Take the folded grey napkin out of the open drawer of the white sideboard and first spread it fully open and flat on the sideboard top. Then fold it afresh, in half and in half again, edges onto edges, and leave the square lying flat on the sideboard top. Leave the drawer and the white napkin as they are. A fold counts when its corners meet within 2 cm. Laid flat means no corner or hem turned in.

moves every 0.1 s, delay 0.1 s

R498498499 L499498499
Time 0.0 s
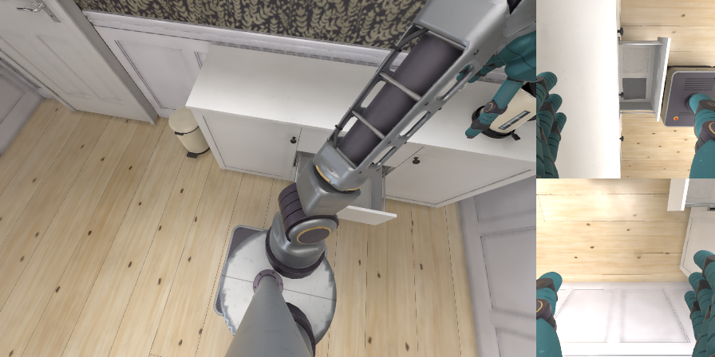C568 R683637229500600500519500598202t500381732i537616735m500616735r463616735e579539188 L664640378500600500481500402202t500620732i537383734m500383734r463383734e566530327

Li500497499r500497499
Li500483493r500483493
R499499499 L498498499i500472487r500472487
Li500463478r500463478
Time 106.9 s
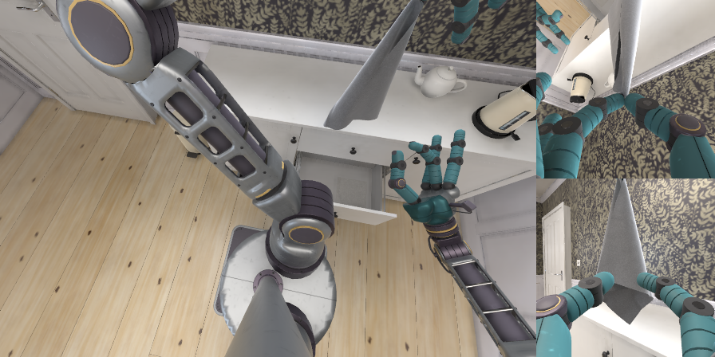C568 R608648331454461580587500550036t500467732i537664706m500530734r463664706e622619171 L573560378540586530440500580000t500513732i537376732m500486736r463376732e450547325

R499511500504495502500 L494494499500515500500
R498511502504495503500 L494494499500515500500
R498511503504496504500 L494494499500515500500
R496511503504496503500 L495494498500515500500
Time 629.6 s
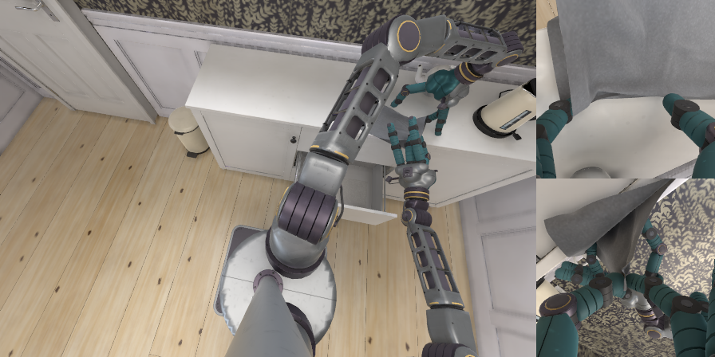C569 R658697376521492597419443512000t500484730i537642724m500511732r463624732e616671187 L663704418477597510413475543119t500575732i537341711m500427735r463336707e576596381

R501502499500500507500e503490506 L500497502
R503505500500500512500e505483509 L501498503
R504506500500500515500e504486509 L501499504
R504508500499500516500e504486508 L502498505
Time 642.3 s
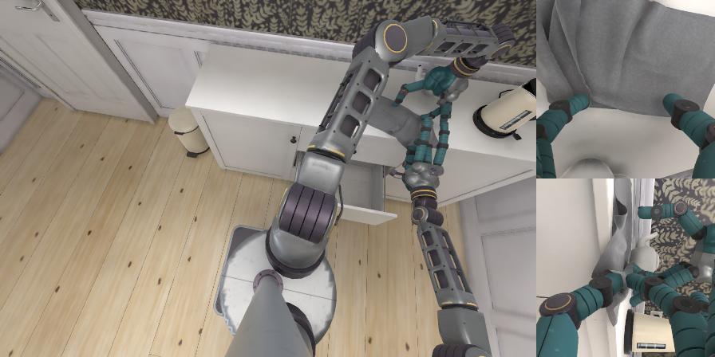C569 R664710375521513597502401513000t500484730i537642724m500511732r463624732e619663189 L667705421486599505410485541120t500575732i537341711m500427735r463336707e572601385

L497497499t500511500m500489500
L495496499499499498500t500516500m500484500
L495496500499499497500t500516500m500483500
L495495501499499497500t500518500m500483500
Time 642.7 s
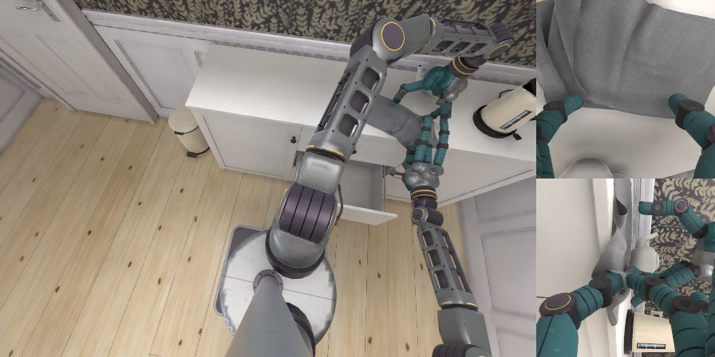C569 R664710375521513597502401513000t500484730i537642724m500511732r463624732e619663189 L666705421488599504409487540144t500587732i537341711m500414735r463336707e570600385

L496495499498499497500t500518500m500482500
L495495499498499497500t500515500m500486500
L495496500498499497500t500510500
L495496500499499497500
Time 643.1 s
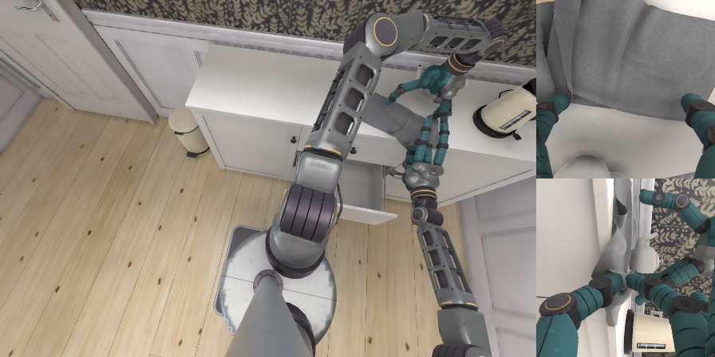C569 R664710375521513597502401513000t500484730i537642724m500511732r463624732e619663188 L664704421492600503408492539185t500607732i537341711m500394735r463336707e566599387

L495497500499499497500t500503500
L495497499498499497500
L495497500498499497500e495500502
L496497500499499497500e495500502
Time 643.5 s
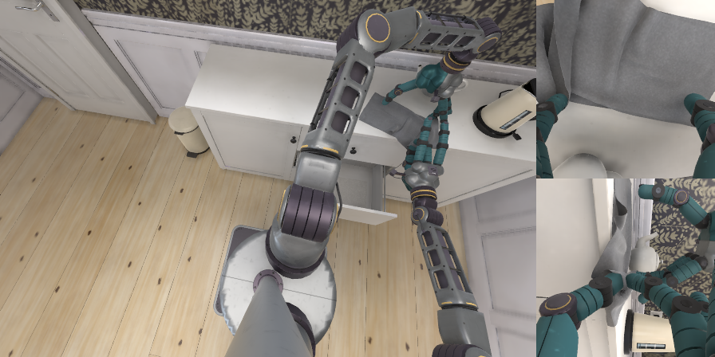C569 R664710375521513597502401513000t500484730i537642724m500511732r463624732e619663188 L663704421496600501408496538190t500611732i537341711m500392735r463336707e561597389

L496496500499499497500e494503503
L495497500498499497500e493504503
Re500498503 L495497501498499497500
L495497501499500497500
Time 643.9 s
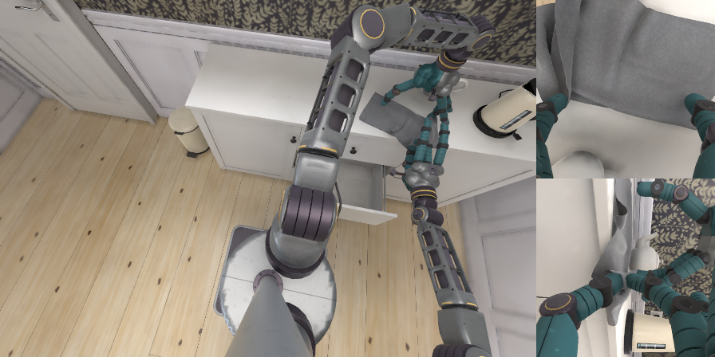C569 R664710375521513597502401513000t500484730i537642724m500511732r463624732e619663188 L662703422500600499407501536190t500611732i537341711m500392735r463336707e556595389

L496496500499500497500
L495497500499499497500
L495497500498499497500
L495498500498499497500
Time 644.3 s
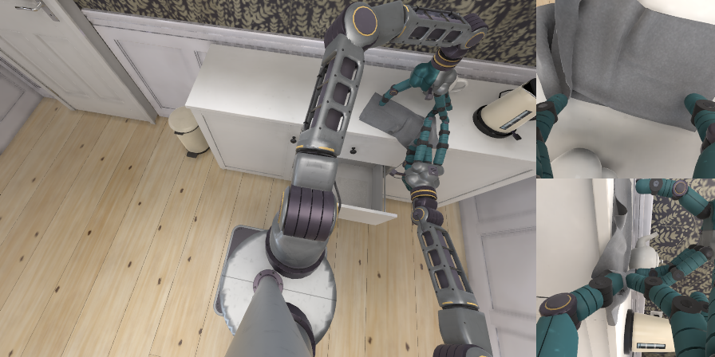C569 R665710375521513597502401513000t500484730i537642724m500511732r463624732e619663189 L661703422505600498407505536190t500611732i537341711m500392735r463336707e552595390

L495497500499500497500
L496497500499500497500
L496497500
L498498499499499499500
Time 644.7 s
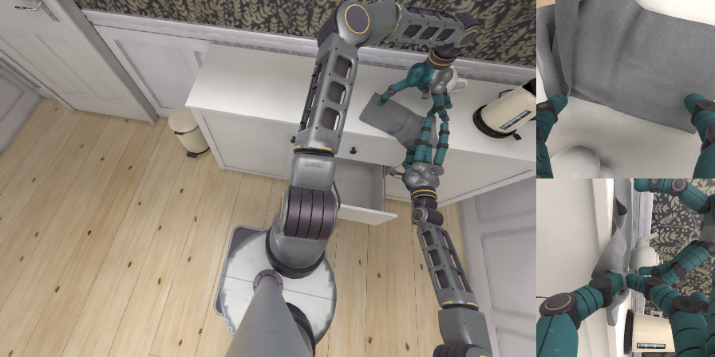C569 R665710375521513597502401513000t500484730i537642724m500511732r463624732e619663189 L659703423509600496407510535190t500611732i537341711m500392735r463336707e547594392

L499498499499500499500
hold
hold
L498498499
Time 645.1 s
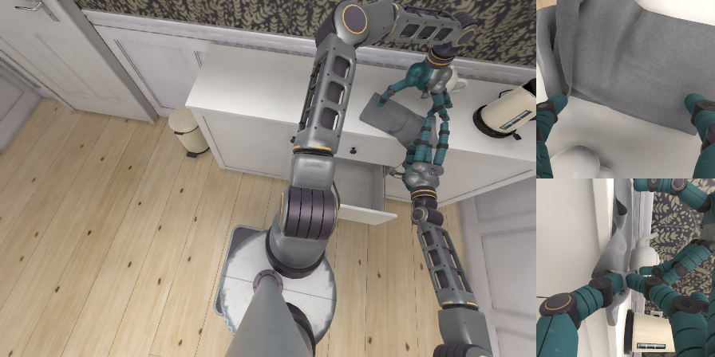C569 R665710375521513597502401513000t500484730i537642724m500511732r463624732e619663189 L659703422510599495407511535190t500611732i537341711m500392735r463336707e546595392

hold
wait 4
L498498500500499498500
L496498500499499495500
L494500501497500493500
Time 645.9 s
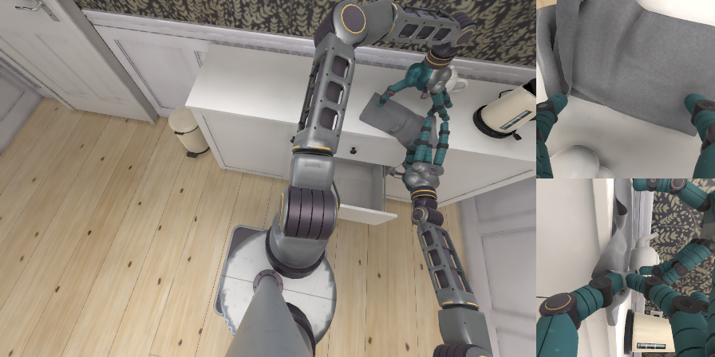C569 R664710375521513597502401513000t500484730i537642724m500511732r463624732e619663189 L659703422511599495407512534190t500611732i537341711m500392735r463336707e545595392

L495503501497501493500
L498506500498500495500
L499506499
L500504498
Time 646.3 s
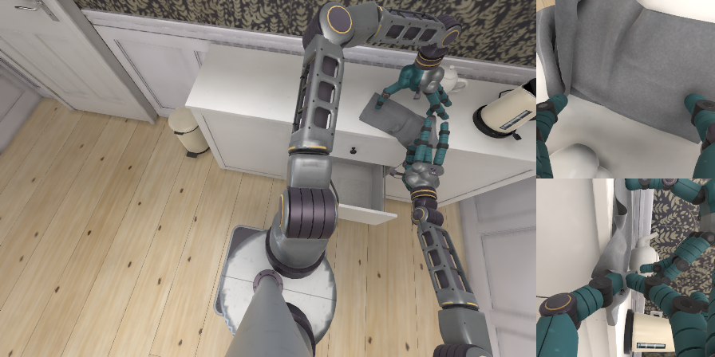C569 R665710375521513597502401513000t500484730i537642724m500511732r463624732e619663188 L658705423519598492408521534191t500612732i537341711m500392735r463336707e538597394

Lt500499500
L498502499499500498500t500498500
L498502499
hold
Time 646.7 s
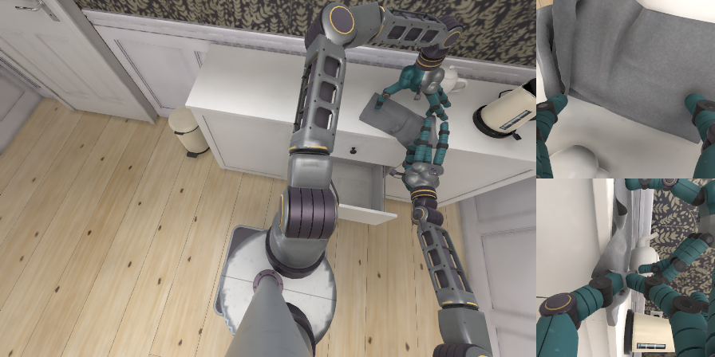C569 R665710375521513597502401513000t500484730i537642724m500511732r463624732e619663189 L658706423517598493408519534190t500611732i537341711m500392735r463336707e539597394

hold
hold
hold
L496501499t500498501
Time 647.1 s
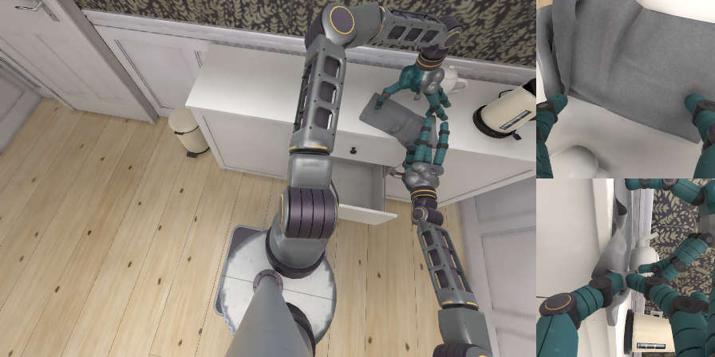C569 R665710375521513597502401513000t500484730i537642724m500511732r463624732e619663189 L658706423517598493408519534190t500611731i537341711m500392735r463336707e539597394

L492502499
L487503500
L482503500
L479504501
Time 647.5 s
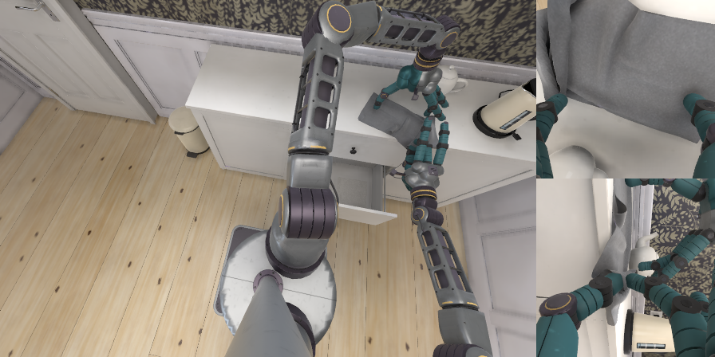C568 R665710375521513597502401513000t500484730i537642724m500511732r463624732e619663189 L655706423517598493408519535188t500609732i537341711m500392735r463336707e537596394

L479505501t500501500
L479505501
L479505500t500502500
L479506500
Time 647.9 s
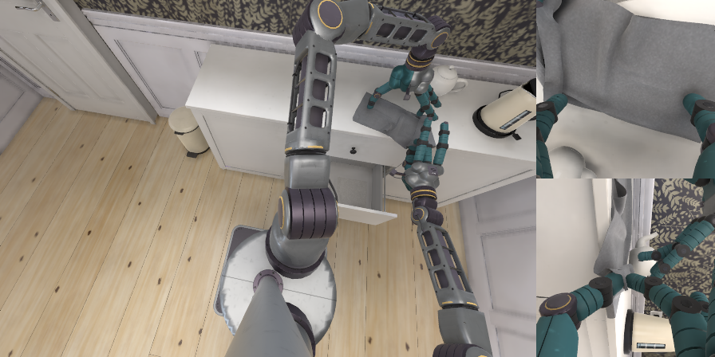C568 R665710376521513597502401513000t500484730i537642724m500511732r463624732e619663189 L647706424517598494408518535188t500609732i537341711m500392735r463336707e530593394

L479506500t500502500
L478506501
L478506501t500502500
L478506500
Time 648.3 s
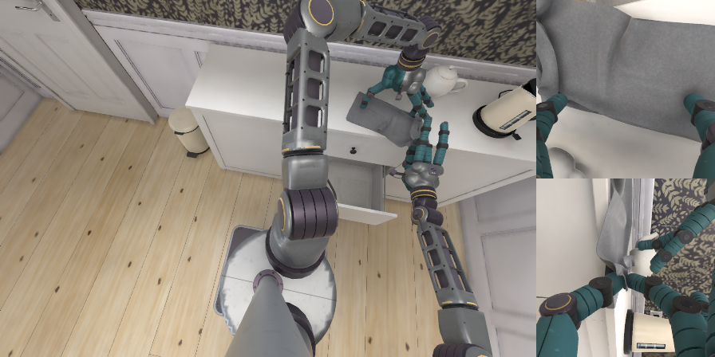C568 R665710376521513597502401513000t500484730i537642724m500511732r463624732e619663189 L639706424516599494408517535189t500610732i537341711m500392735r463336707e524591393

L478506500
L481506500t500501500
L484506500
L487506500
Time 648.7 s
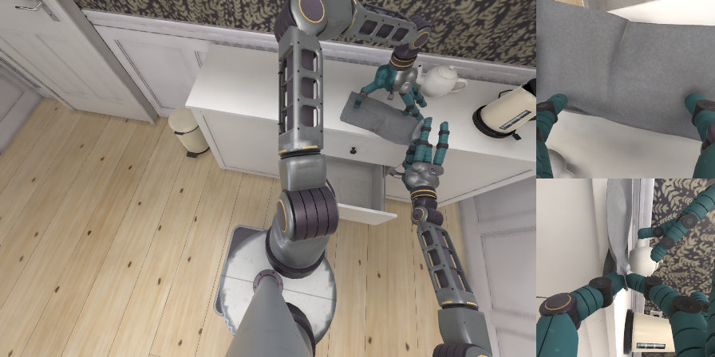C568 R665710376521513597502401513000t500484730i537642724m500511732r463624732e619663189 L632706425516599494408517535191t500611732i537341711m500392735r463336707e518588393

L489506500t500499500
hold
L495506499
hold
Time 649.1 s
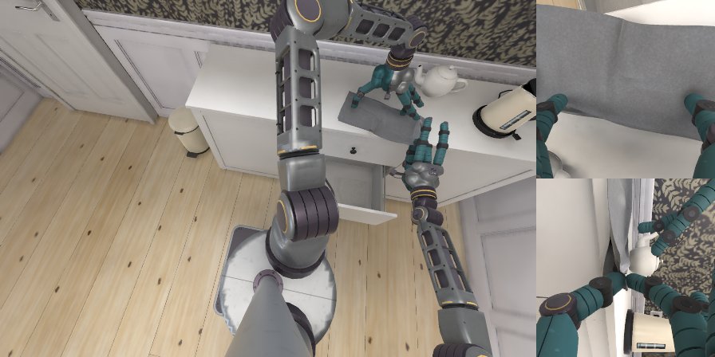C568 R665710376521513597502401513000t500484730i537642724m500511732r463624732e619663189 L629706425516599494408517535190t500610732i537341711m500392735r463336707e515588392

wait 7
L497505499t500501500
L496505501
L494504503
L492504505
L491505507
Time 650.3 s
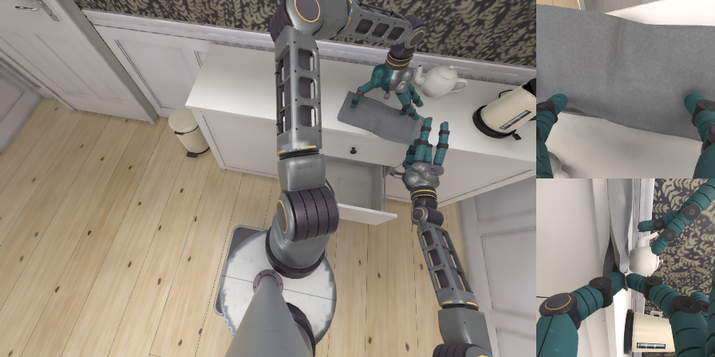C568 R665710376521513597502401513000t500484730i537642724m500511732r463624732e619663189 L629706426516599494408517535190t500611732i537341711m500392735r463336707e515588392

L491505508
L492505507
L493505506
L494505505
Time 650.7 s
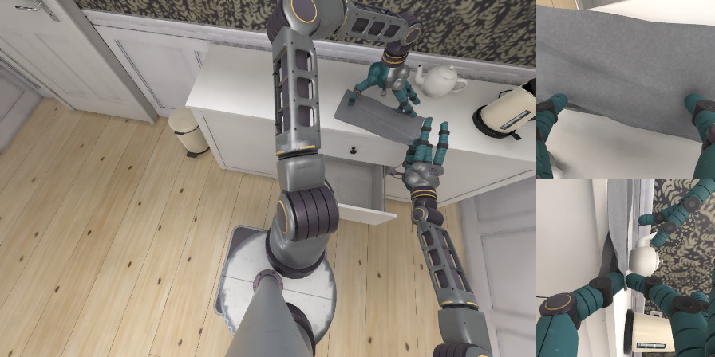C568 R665710376521513597502401513000t500484730i537642724m500511732r463624732e619663189 L626706429516599493408517534190t500611732i537341711m500392735r463336707e513589392

L495504504
L495504502
L496504501t500500501
hold
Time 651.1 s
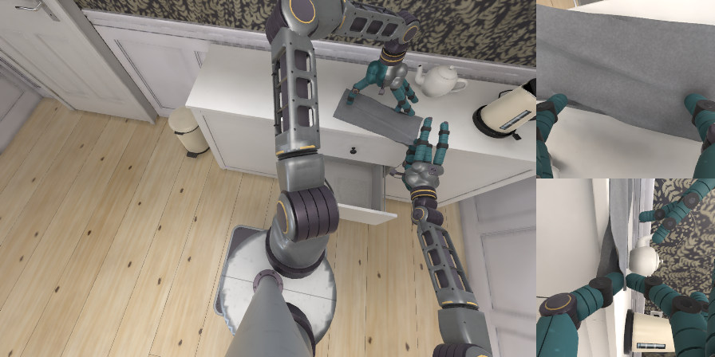C568 R665710376521513597502401513000t500484730i537642724m500511732r463624732e619663189 L625706430516598493407517534190t500611732i537341711m500392735r463336707e512589392

hold
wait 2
L498501500
L498496500
L498489500t500500499
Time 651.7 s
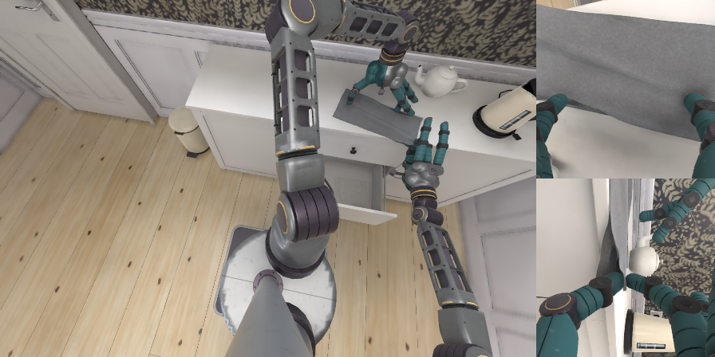C568 R665710376521513597502401513000t500484730i537642724m500511732r463624732e619663189 L624706430516598493408517534190t500610733i537341711m500392735r463336707e512589392

L498481500t500500499
L499476499
L499477498
L499486499
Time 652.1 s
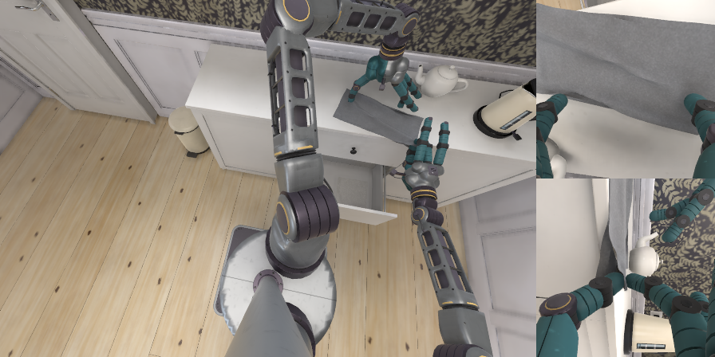C569 R665710375521513597502401513000t500484730i537642724m500511732r463624732e619663189 L624699430520598492408521534190t500610732i537341711m500392735r463336707e509587391

hold
hold
L499498499
hold
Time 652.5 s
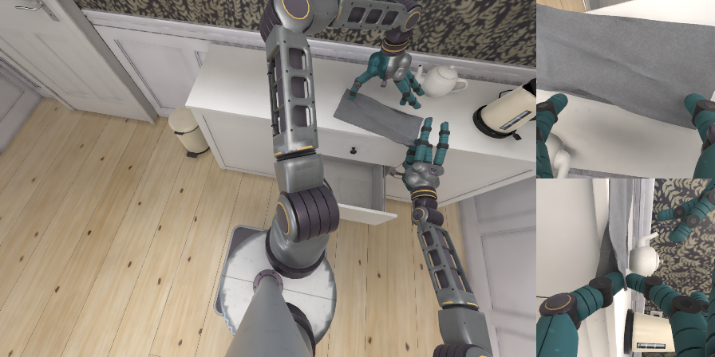C569 R665710375521513597502401513000t500484730i537642724m500511732r463624732e619663189 L624697430520598492408522534190t500610732i537341711m500392735r463336707e508586390

hold
hold
hold
L516492497500501503500t500495500i500495495m500504500
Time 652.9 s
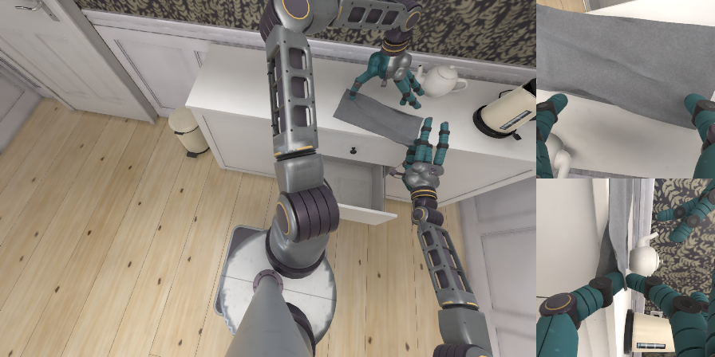C569 R665710375521513597502401513000t500484730i537642724m500511732r463624732e619663189 L624696430520598492408522534190t500610732i537341711m500392735r463336707e508585390

L533486495500503507500t500489500m500510500
L543483493501504509500t500488500m500511499
L540484495502503509500t500491500m500511499
R497497499 L539485494502503508500t500494500m500511500
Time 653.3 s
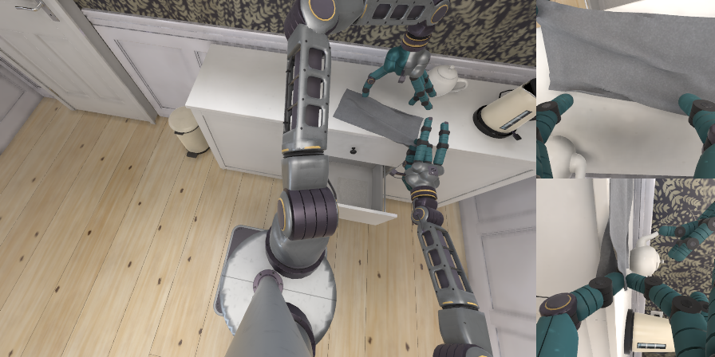C569 R665710375521513597502401513000t500484730i537642724m500511732r463624732e619662189 L637692429511599490408513537168t500600732i537342712m500403735r463336707e524587391

L540486492502503508500t500495500m500512500
L542490489502502508500t500494500m500513500
L542493487503501508500t500493500m500512500
L540497485503501509500t500492500m500512500
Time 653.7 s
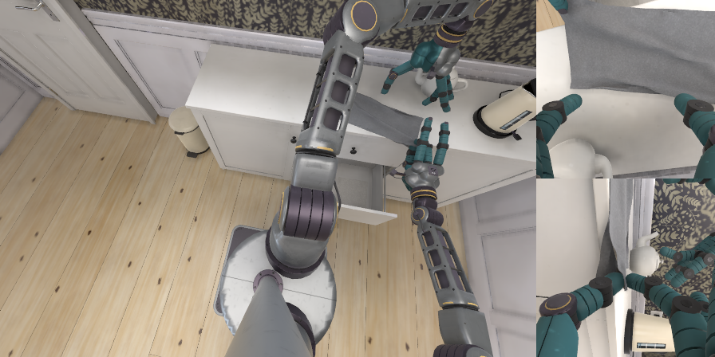C569 R665710375521513597502401513000t500484730i537642724m500511732r463624732e619662189 L655687426498599490409503541147t500593732i537342712m500418734r463336707e550591390

L539499483503501508500t500491500m500513500
L539501482503500508500t500491500m500512500
L538502482504500508500t500490500m500512500e570533469
L533502483504500507500t500490500m500512500e563532467
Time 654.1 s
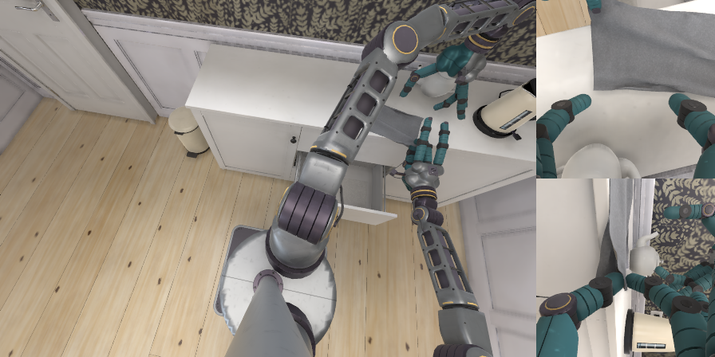C569 R665710375521513597502401513000t500484730i537642724m500511732r463624732e619662189 L671688419486599491409491541122t500584732i537342712m500433734r463336707e578600381

L524503486503500506500t500490500m500512500
L516500491503501504500t500490500m500512500
R497497499 L510500493503501503500t500490500m500505500
L504499496t500489500m500505500
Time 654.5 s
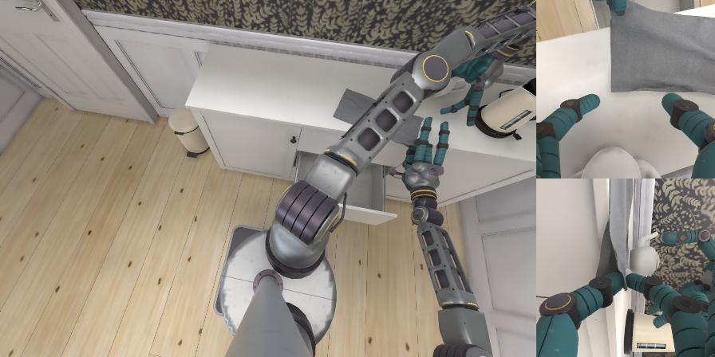C569 R664710375521513597502401513000t500484730i537642724m500511732r463624732e618663189 L681689415478597492410483541097t500572732i537342712m500447734r463336707e600610368

Lt500489500m500504500
Lt500488500
Lt500488500
L498498498t500499500m500502500
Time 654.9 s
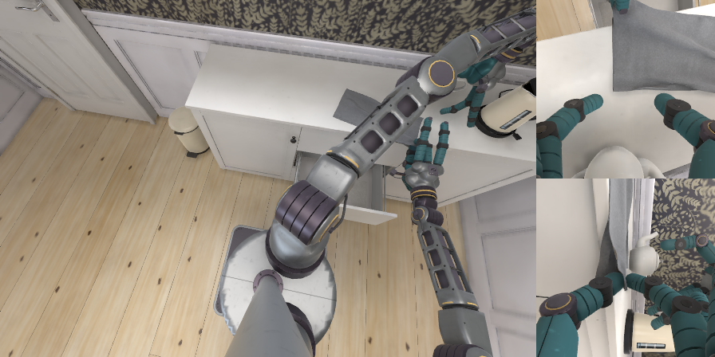C569 R664710375521513597502401513000t500484730i537642724m500511732r463624732e619663189 L682689415477597494411481541080t500560732i537342712m500451735r463336707e604611365

Lt500497499i500495496m500507499r500502501
Lt500497500i500494494m500501500r500500499
R498497499 Lt500495500m500499500r500499499
Lt500495500
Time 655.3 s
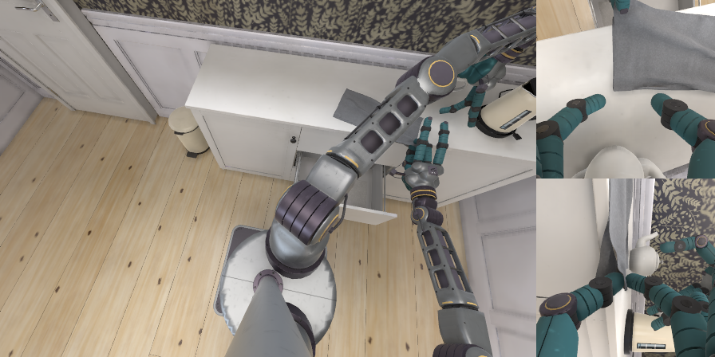C569 R664710375521513597502401513000t500484730i537642724m500511732r463624732e619663189 L682689415477597494411481541072t500555732i537341711m500455734r463337707e604611365

Rm500488495 Lt500498500i500495495m500503500r500501501
R497499498t500503498i500504497m500494497r500507496 Lt500498500m500499500r500501501
R497500497t500492501i500513490m500508501r500522488
R497499497t500483502i500512491m500519503r500522488 Lr500499499
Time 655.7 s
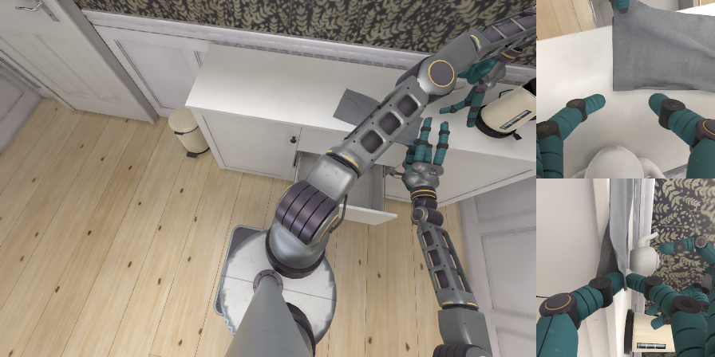C569 R664710375521513597502401513000t500484730i537643724m500511732r463628730e619663189 L682689415477597494411481541069t500552732i537343713m500454734r463336707e604611365

Rt500481502i500522482m500522503r500527482 Lt500499500i500493494
R497496497t500487501m500515502r500520485
R497496496r500515488 L497498498
R497496495i500506494 Li500496496
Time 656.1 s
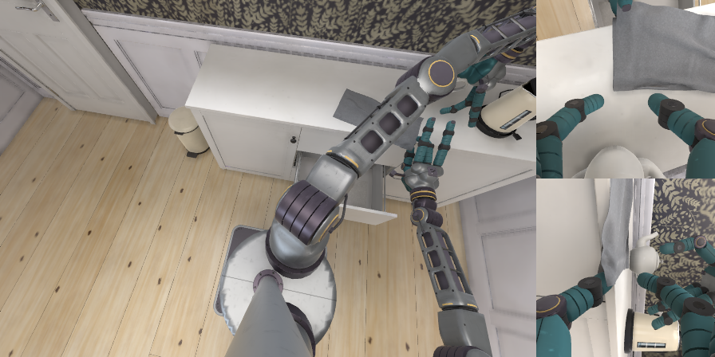C569 R664710374521513597502401513038t500466732i537661710m500532734r463659711e619663188 L682689415477597494411481541070t500551732i537339709m500453734r463336707e604611365

R495496494i500504496r500503497
R495497492 Li500497497
R495497490i500504496 Li500495495
R494497489i500505495
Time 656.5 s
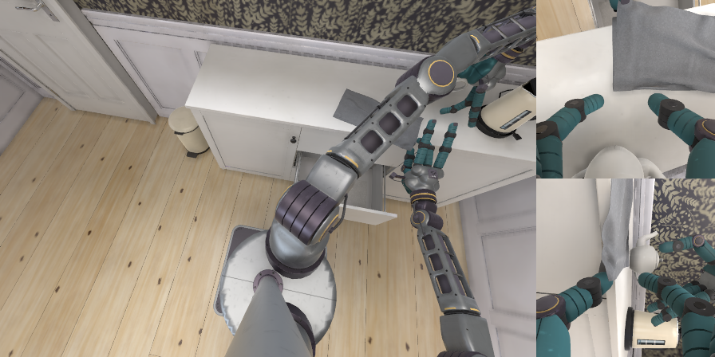C569 R663710371521513597502401513039t500465732i537661710m500533735r463664707e619662185 L682689415477597494411481541070t500551732i537340710m500453734r463336706e604611365

R493498488
R494500487
R493502487
R494504489
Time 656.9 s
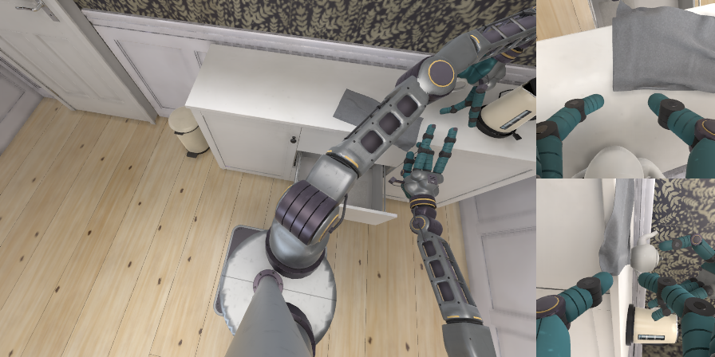C569 R662711366521513597502401513039t500465732i537660710m500533735r463664706e619661180 L682689415477597494411481541070t500551732i537339710m500453734r463336706e604611365

R494507492
R495510496
R497512499
R499511502
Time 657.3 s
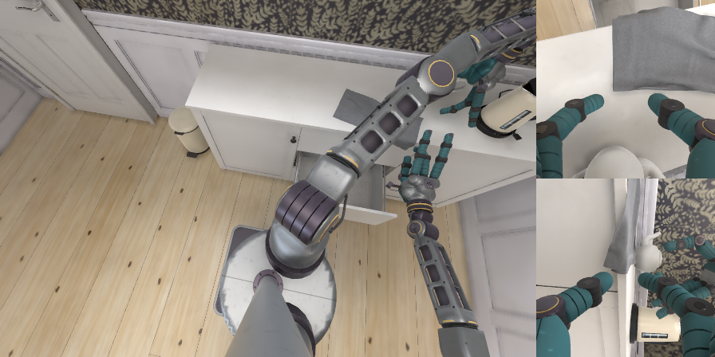C569 R660715364521513597502401513039t500465732i537660710m500533735r463664706e618664177 L682689415477597494411481541070t500551732i537339710m500453734r463336706e604611365

R499509503
R499506504e501500513
R499503503e503493513
R499500502e502494509
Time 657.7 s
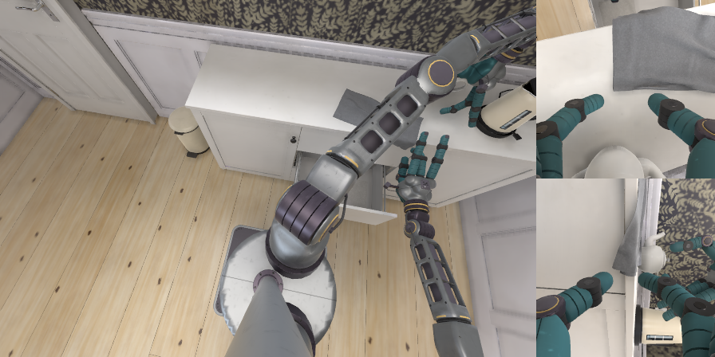C569 R661720365521512597502401512040t500465732i537660710m500533735r463664706e617667180 L682689415477597494411481541070t500551732i537339710m500453734r463336706e604611365

Re501498506
R499498499
hold
hold
R501500501500500497500 L494502497500500499500
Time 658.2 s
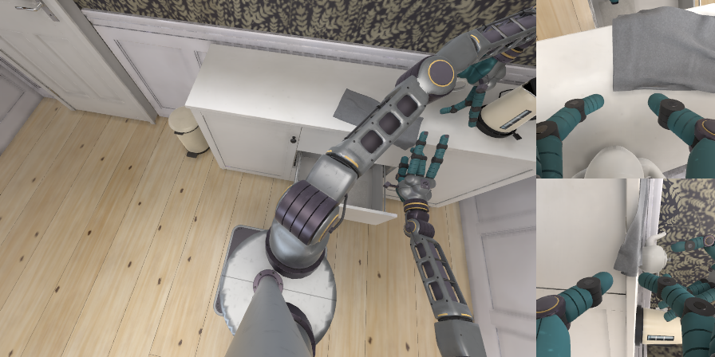C569 R661720366521513597502401513039t500465732i537660710m500533735r463664706e618666181 L682689415477597494411481541070t500551732i537339710m500453734r463336706e604611365

R504502502500501494500 L489506496501500498500
R506505505501501490500 L482512496501500497500
R510507506501501487500 L478515494500500496500
R514509507501502485500e498505525 L477518493499500495500
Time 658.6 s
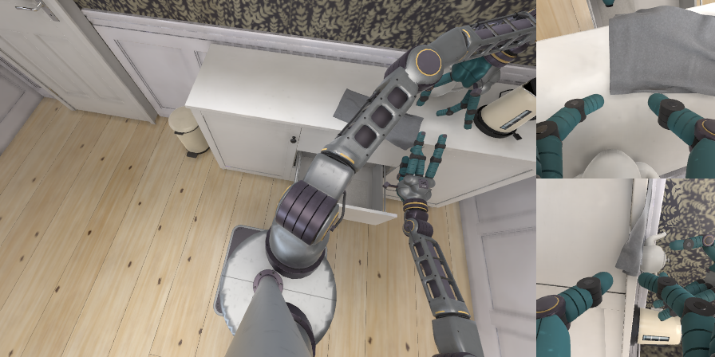C569 R663722367522511597494401512040t500465732i537660710m500533735r463664706e617667184 L679692414478598497411481541070t500551732i537339710m500452734r463336706e594608373

R515509507501502485500e499499529 L476518493499500495500
R512507506500502486500e498502525 L478516494499500496500
R510506504500502489500 L481512495499500497500
R508504503500502492500 L487508495498500498500
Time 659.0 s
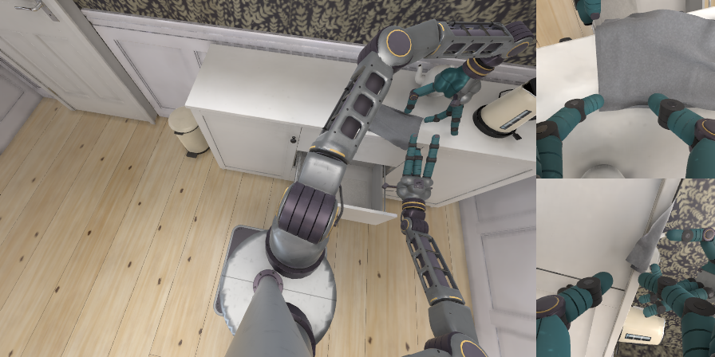C569 R669726370524504597472405511040t500465732i537660710m500533735r463664706e617667193 L670702411484599499410486541070t500551732i537339710m500452734r463336706e575604384

R505502502500502495500 L491504497498500498500
R502500500 L494501499
R500499499
L498498499
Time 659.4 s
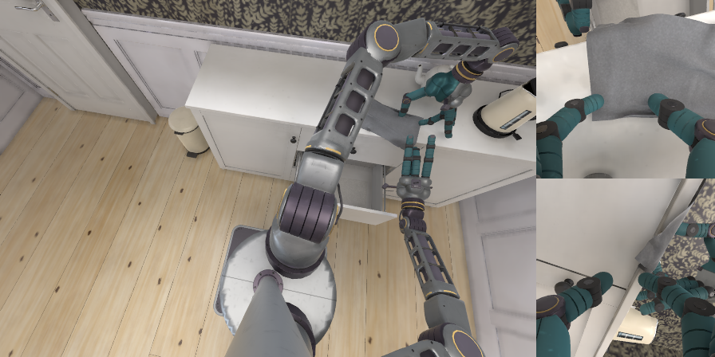C569 R672728371526501597464407511040t500465732i537660710m500533735r463664706e616670197 L666705410487599498410488541070t500551732i537339710m500452734r463336706e569603387

hold
hold
hold
R500497499500500499500
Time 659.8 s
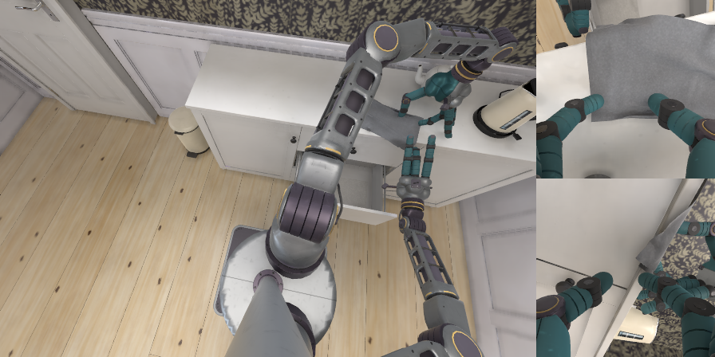C569 R672728371526501596464407511040t500465732i537660710m500533735r463664706e616670196 L666705410486599497410489541070t500551732i537339710m500452734r463336706e569603387

R501497499
hold
hold
hold
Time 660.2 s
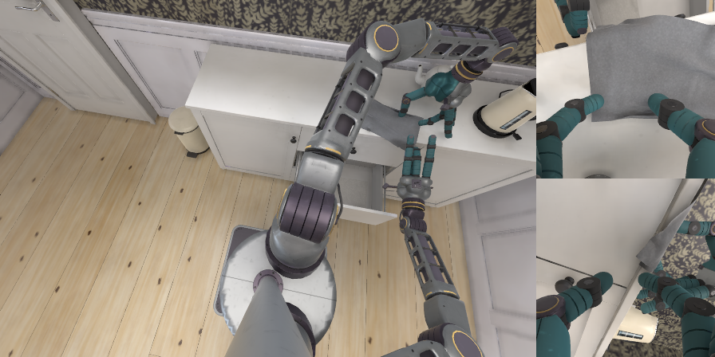C569 R673728371526501596464407511040t500465732i537660710m500533735r463664706e616670197 L666705410486599497410489541070t500551732i537339710m500452734r463336706e569603387

R498498500
R497497501e500498507 L499500500
R496497503e500496509 L500501501
R496496504e501493511 L500502501
R495496505e500494510 L499501500
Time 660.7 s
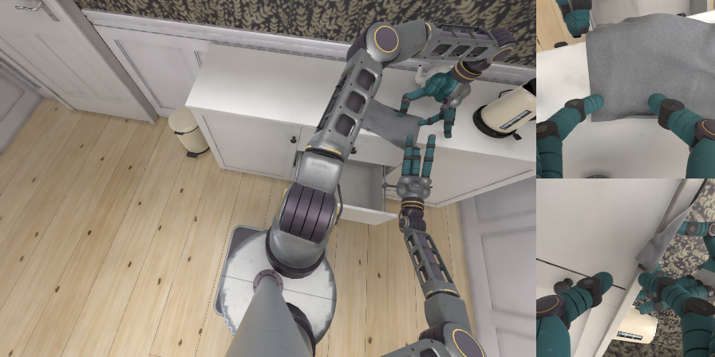C569 R672728372526501596464407511040t500465732i537660710m500533735r463664706e616669198 L666706410486599497410489541070t500551732i537339710m500452734r463336706e570604387

R497496504e500496510 L498501499
R498498503
R499498502 L499499499
R498498502
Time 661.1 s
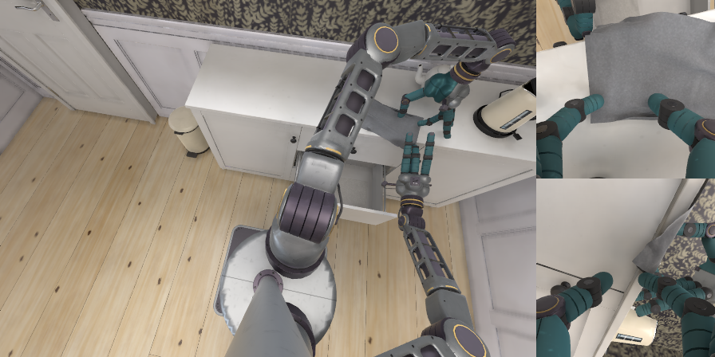C569 R671727374526501596464407511040t500465732i537660710m500533735r463664706e617667200 L666707410486599497410489541070t500551732i537339710m500452734r463336706e570605387

R499498502
R499498502
R499497502
R499498499
